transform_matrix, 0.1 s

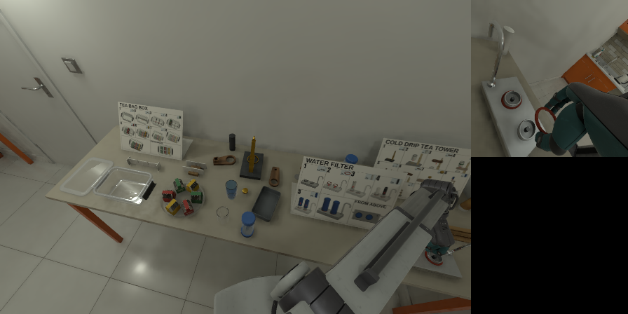R 267 -568 141, 0 0 -100, -98 -18 0, 41, tips 15 16 122, 24 71 123, 6 72 123, -9 31 77, -18 32 69. Base. Head -2 48. Camera 32 166 914, 67 -2 -74, -4 -100 0
matrix: 0.176 -0.984 -0.001 0.267 -0.984 -0.176 0.001 -0.568 -0.002 0.000 -1.000 0.141; gripper: 0.041; thumb: 0.015 0.016 0.122; index: 0.024 0.071 0.123; middle: 0.006 0.072 0.123; ring: -0.009 0.031 0.077; little: -0.018 0.032 0.069
base: 0.000 0.000 0.000
head: -0.035 0.836

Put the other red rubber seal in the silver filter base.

matrix: 0.177 -0.984 0.001 0.268 -0.984 -0.177 0.001 -0.567 -0.001 -0.002 -1.000 0.113; gripper: 0.039; thumb: 0.015 0.017 0.122; middle: 0.006 0.071 0.123
